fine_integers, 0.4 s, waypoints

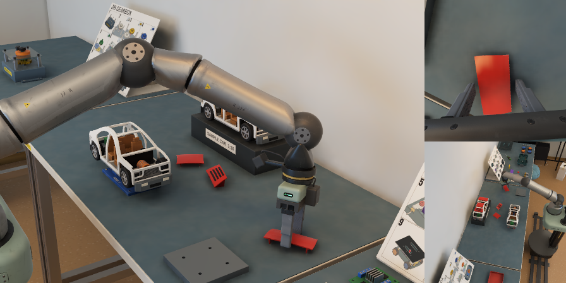R 617 -279 22, -12 -7 -99, 84 52 -14, 64. Base. Camera -78 -1051 671, 50 77 -39, 84 -54 0
61677,-27898,2162,-14945,-26807,1829,6423,0,0,0

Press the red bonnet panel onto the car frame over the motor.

61670,-27897,2202,-14942,-26810,1829,3822,-1,6,0
